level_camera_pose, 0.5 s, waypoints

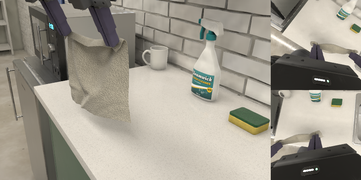R -51 136 583, 27 90 35, 79 0 -62, 2. L -179 136 684, 28 90 34, 78 -1 -62, 2. Camera 406, 1 40 91, 100 -2 0
R487534396527590535579500438002 L455534421528590534578499438002

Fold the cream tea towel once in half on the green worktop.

R488534396527590535579500438000 L455534421528590534578500438004
